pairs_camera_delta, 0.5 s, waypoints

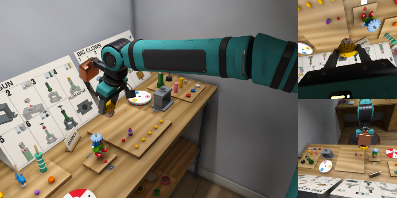R -148 27 845, -27 70 66, -51 47 -72, 56. Camera 645, -1 -84 -54

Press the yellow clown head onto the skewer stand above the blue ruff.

position x=-35 y=+42 z=-78 rotation rx=-0.1 ry=-4.8 rz=-2.9 grip=-7
